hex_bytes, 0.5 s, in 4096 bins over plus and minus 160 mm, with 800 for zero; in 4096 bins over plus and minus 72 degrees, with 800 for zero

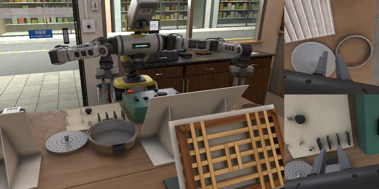R -177 408 1108, 0 100 0, 95 0 31, 26. L 535 434 1219, 0 100 0, 100 0 -9, 20. Base. Camera 564, 0 36 93, 100 1 0

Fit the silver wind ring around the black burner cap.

800800800800800800C3981394594C8038079EED0E800800800
